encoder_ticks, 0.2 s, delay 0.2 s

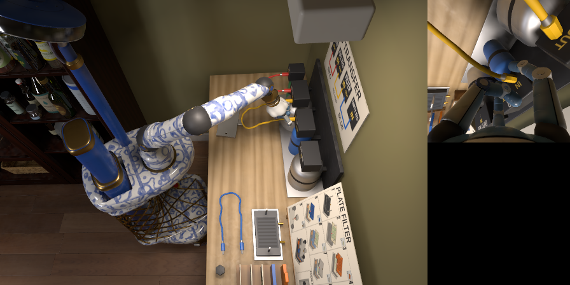R joints 54 43 64 94 118 -53 -125, 626 -137 982, 38 -18 -91, 82 -38 42, 41, tips 0 28 99, 25 14 146, -25 14 146. Torso joints 501. Base. Camera 88 -752 2154, 15 48 -86, 90 -42 -7
2658,2532,2776,3121,3388,1441,628,41,0,28,99,25,14,146,-25,14,146,501,0,0,2048

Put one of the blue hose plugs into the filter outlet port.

2680,2498,2798,3125,3419,1417,635,40,0,28,100,25,14,146,-24,14,146,501,0,0,2048
